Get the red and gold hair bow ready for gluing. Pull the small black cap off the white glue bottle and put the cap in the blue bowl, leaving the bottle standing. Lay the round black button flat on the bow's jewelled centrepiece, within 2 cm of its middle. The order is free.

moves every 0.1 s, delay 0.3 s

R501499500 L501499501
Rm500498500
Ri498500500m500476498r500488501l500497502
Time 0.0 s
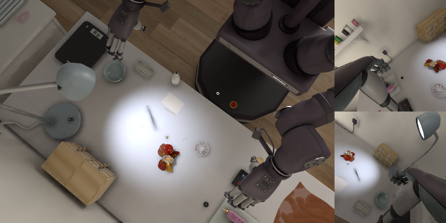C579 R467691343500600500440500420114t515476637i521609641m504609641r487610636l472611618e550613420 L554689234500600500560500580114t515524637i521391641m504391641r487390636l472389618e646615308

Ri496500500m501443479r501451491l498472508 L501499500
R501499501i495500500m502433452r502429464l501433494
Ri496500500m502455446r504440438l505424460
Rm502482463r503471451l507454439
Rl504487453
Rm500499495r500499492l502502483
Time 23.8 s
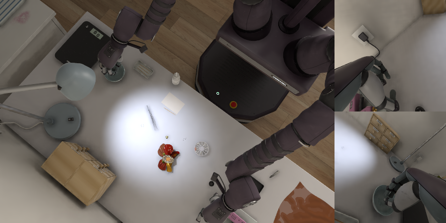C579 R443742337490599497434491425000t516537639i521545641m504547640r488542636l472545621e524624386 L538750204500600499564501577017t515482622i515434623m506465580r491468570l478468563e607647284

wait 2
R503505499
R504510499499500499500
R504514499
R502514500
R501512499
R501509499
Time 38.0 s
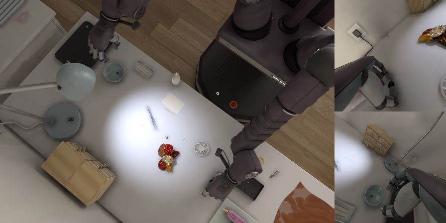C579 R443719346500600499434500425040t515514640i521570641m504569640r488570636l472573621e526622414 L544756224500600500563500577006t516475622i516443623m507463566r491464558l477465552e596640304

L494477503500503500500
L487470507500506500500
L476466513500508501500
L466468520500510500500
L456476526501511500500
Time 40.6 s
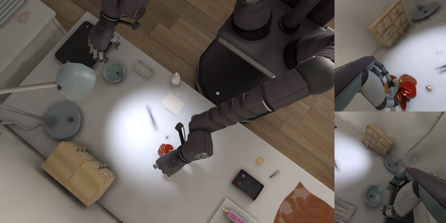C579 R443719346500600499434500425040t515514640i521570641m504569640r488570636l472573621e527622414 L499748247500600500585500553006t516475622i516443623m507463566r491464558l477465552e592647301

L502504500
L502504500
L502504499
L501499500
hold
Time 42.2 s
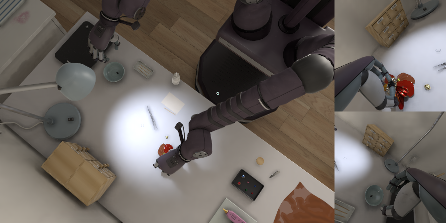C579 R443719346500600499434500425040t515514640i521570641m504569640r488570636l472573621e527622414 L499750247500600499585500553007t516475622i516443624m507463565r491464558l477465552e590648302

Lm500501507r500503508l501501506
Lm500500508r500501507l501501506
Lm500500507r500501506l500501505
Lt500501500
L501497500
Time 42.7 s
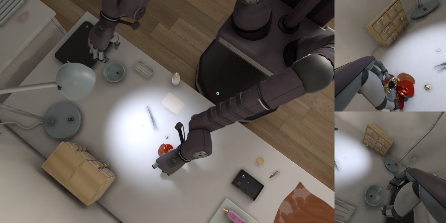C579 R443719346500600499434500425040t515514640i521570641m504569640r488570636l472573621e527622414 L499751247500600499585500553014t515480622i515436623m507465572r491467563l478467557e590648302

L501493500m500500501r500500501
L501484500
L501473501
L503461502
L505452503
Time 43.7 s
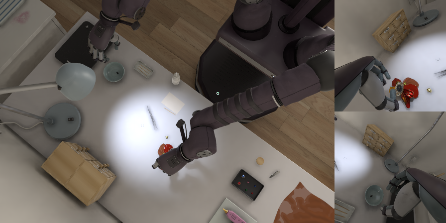C579 R443719346500600499434500425040t515514640i521570641m504569640r488570636l472573621e527622414 L500735248500600499585501553015t515481622i515436623m507465580r491468570l478468562e596641302

L513481507
hold
hold
hold
hold
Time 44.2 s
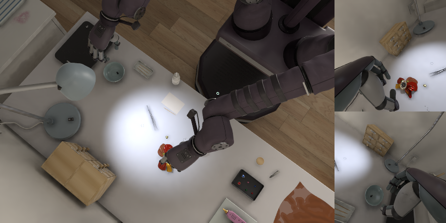C579 R443719346500600499434500425040t515514640i521570641m504569640r488570636l472573621e526622414 L507718252500600499585501553015t515481622i515436623m507465580r491468570l478468562e607630306

hold
hold
hold
hold
hold
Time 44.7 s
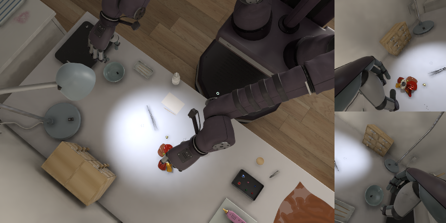C579 R443719346500600499434500425040t515514640i521570641m504569640r488570636l472573621e526622414 L508717252500600499585500553015t515481622i515436623m507465580r491468570l478468562e608629306

hold
hold
hold
hold
hold
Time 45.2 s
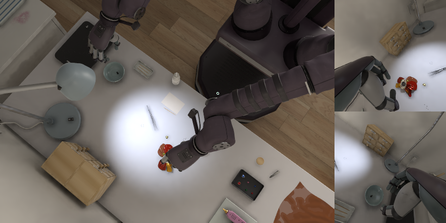C579 R443719346500600499434500425040t515514640i521570641m504569640r488570636l472573621e527622414 L507717252500600499585500553015t515481622i515436623m507465580r491468570l478468562e608629306

done
